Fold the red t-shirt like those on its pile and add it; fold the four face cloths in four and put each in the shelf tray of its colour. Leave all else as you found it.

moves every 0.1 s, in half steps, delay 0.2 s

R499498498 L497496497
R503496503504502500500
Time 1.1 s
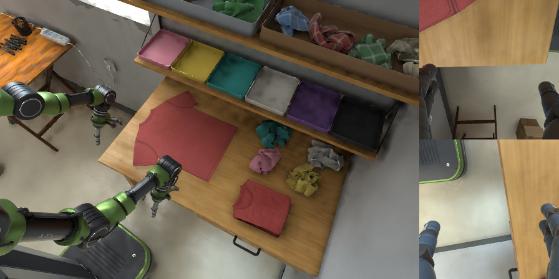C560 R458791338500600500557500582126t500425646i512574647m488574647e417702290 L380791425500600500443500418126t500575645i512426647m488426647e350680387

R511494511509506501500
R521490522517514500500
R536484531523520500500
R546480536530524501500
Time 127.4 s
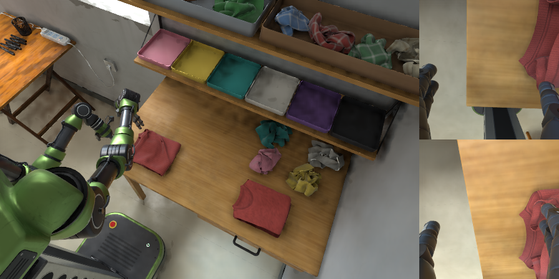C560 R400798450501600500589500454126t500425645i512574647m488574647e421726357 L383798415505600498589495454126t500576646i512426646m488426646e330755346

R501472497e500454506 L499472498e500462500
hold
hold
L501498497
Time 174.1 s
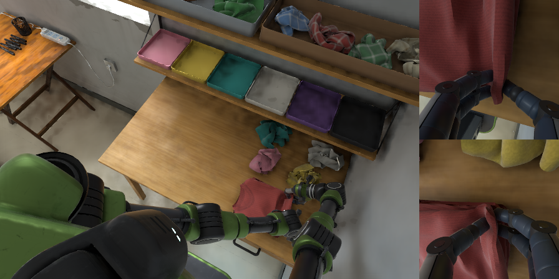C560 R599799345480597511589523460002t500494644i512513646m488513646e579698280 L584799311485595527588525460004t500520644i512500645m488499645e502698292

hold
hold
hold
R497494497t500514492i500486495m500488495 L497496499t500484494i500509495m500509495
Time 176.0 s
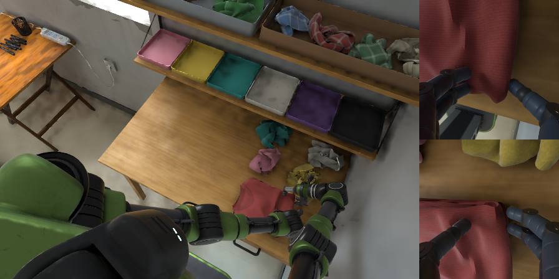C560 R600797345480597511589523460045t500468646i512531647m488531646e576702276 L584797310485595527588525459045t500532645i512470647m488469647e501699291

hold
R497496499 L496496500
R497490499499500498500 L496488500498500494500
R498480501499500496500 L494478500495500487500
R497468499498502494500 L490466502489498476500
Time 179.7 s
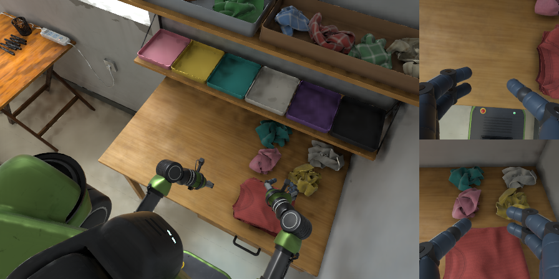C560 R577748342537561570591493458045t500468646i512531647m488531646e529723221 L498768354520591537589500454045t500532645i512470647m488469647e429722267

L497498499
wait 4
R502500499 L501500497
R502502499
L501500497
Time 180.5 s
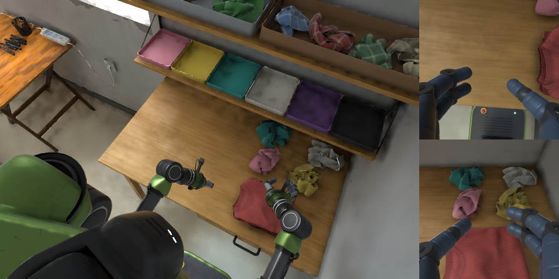C560 R577748342536561570591493459045t500468646i512531647m488531646e529723221 L498768354519591538589500454045t500532645i512470647m488469647e429722267

hold
hold
L499500498
R497508499e500510500 L499510498e500510500
R497524499e500526500 L499526498e500526500
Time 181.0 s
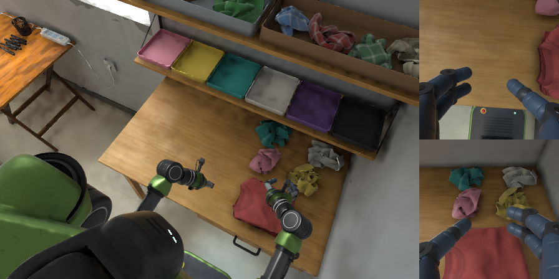C560 R577748342536561570591493459045t500468646i512531647m488531646e530723221 L498768354519591538589500454045t500532645i512470647m488469647e429722267

R499544498e500542500 L499544498e499542498
R499558498e500550500 L499558498e499550498
R499562498e499552498 L500562500e499552498
R499556498e500552500 L499556498e499552498
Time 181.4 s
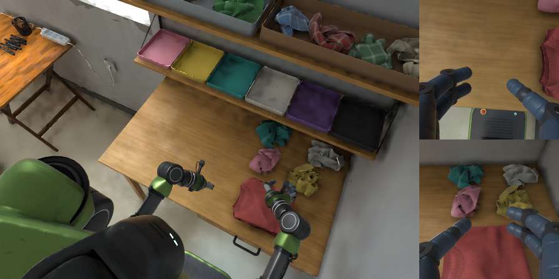C560 R577753342536561570591493459045t500468646i512531647m488531646e530727221 L498773354519591538589500454045t500532645i512470647m488469647e429726267

R499548498e500552500 L499548498e500552500
R499534498e501550502 L499534498e500550500
hold
hold
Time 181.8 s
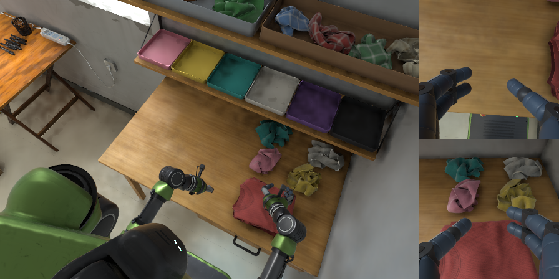C560 R577763342536561570591493459045t500468646i512531647m488531646e529736221 L498783354519591538589500454045t500532645i512470647m488469647e428735267

hold
hold
hold
R499500503499494496500t500502500i500498500m500498500
R500500506495488491500t500504499i500497499m500497499
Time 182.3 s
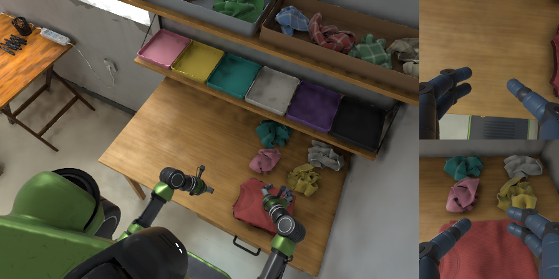C560 R577764342536561570591493459045t500468646i512531647m488531646e530740221 L498784354519591538589500454045t500532645i512470647m488469647e429739267

R503502514491478487500t500501500i500499500m500499500
R503504518489472483500
R504504522488466479500
R504506522487464477500
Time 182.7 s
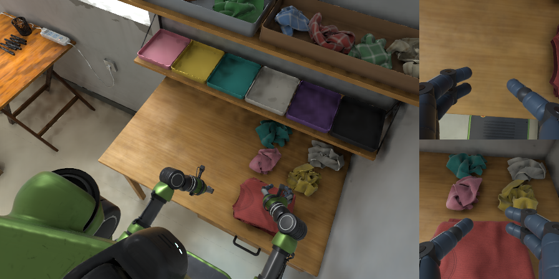C560 R577765343534562571593487467042t500470645i512529646m488529646e531740223 L498785354519591538589500454045t500532645i512470647m488469647e429739267

R504506522485464478500
R504508522486464480500
R502510521486466480500
R502510521486466480500
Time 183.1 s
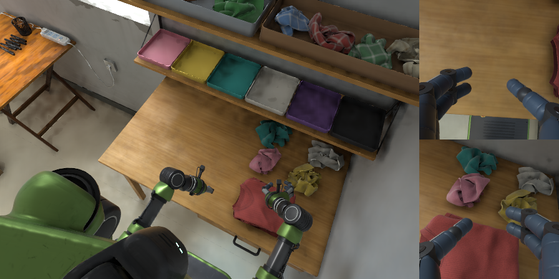C560 R578766348527563572596473488043t500470646i512529647m488530646e535740231 L498785354519591538589500454045t500532645i512470647m488469647e429739267

R500510523485464478500
R500510523485464478500
R501512525485464478500
R500512523488466479500
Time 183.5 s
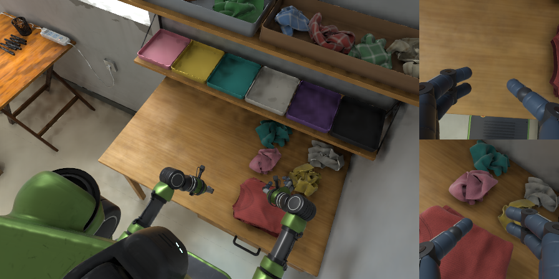C560 R578768352520566572592461510043t500470646i512529647m488530646e540740239 L498785354519591538589500454045t500532645i512470647m488469647e429739267

R501512525488466479500
R500512523485466478500
R501512525485464478500
R499512524487464477500
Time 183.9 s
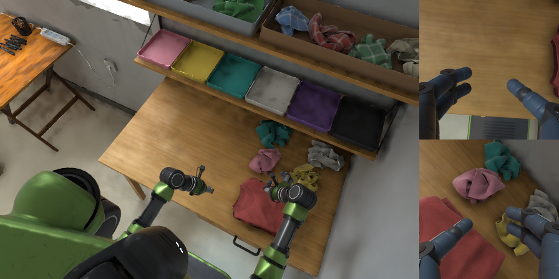C560 R578771356514570570582452531043t500470646i512529647m488530646e544739246 L498785354519591538589500454045t500532645i512470647m488469647e428739267

R499514524489464478500
R500516523494464479500
R500516523499462481500
R498518522504462481500
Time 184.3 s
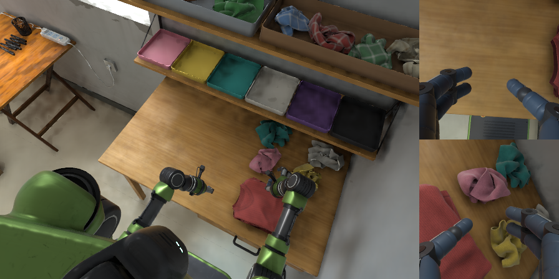C560 R578773360509573568566445551043t500470646i512529647m488530646e547737254 L498785354519591538589500454045t500532645i512470647m488469647e428739267

R499518524506462483500
R499520524506462483500
R499522524508460482500
R498522522508460482500
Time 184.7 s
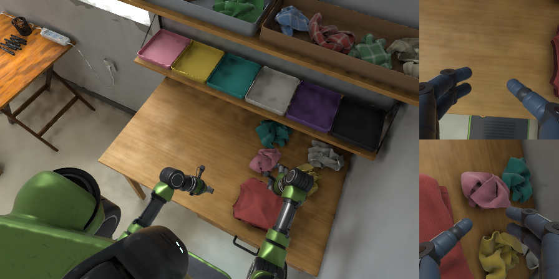C560 R578777365501571570547438563043t500470646i512529647m488530646e548735259 L498785354519591538589500454045t500532645i512470647m488469647e428739267

R498524522508460482500
R498524522506462483500
R499526524505462481500
R499528524505462481500
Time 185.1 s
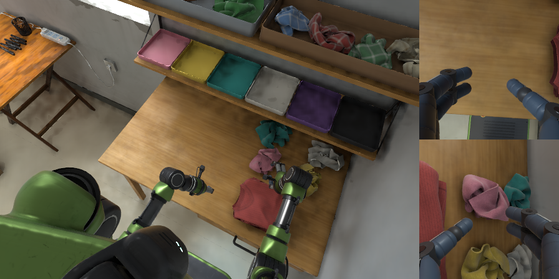C560 R577781369491569572524431568043t500470646i512529647m488530646e550734262 L498785354519591538589500454045t500532645i512470647m488469647e428739267

R497530525506460483500
R497528525508460482500
R495530526508462482500
R497530525508462482500
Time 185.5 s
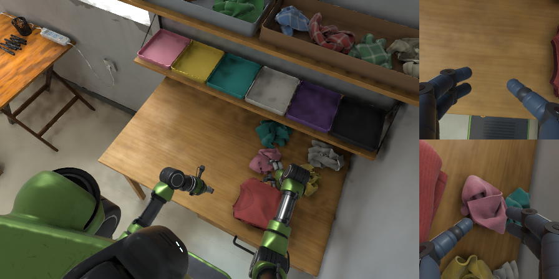C560 R577786374482568571500427569043t500470646i512529647m488530646e551732266 L498785354519591538589500454045t500532645i512470647m488469647e428739267

R495526521505468485500
R498520516504474488500
hold
hold
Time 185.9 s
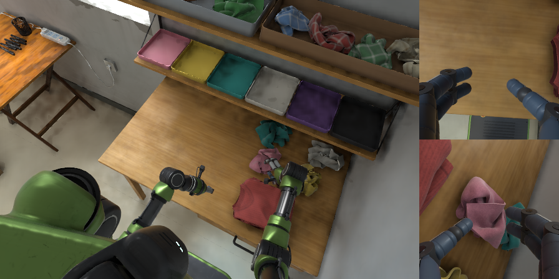C560 R576791378473567569479426563043t500470646i512529647m488530646e553730271 L498785354519591538589500454045t500532645i512470647m488469647e428739267

hold
R499498498
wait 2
R498508501
R496518501
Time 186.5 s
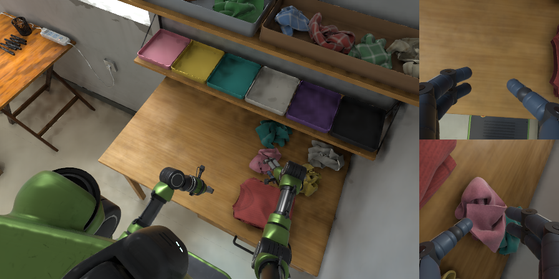C560 R576792379471567569475426562043t500470646i512529647m488530646e553729273 L498785354519591538589500454045t500532645i512470647m488469647e428739267

R494528502
R494530502
R497530503501500497500
R497530503
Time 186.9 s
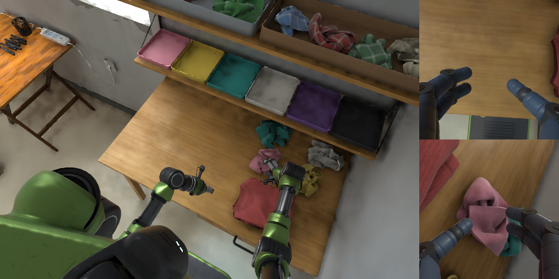C560 R576795379471567569475426562043t500470646i512529647m488530646e554728274 L498785354519591538589500454045t500532645i512470647m488469647e428739267

R498530505
R497528508500500500500
R498516516
R495506521
